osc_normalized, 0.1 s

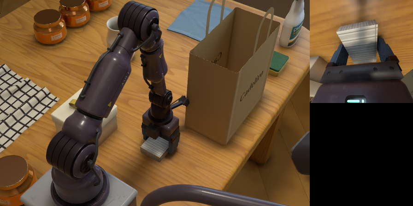R 326 9 783, 0 0 -100, 1 -100 0, 79. Camera -325 -442 1760, 56 41 -72, 58 -81 -1

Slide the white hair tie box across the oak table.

[0.000, 0.000, 0.000, 0.000, 0.000, 0.000, -0.22]
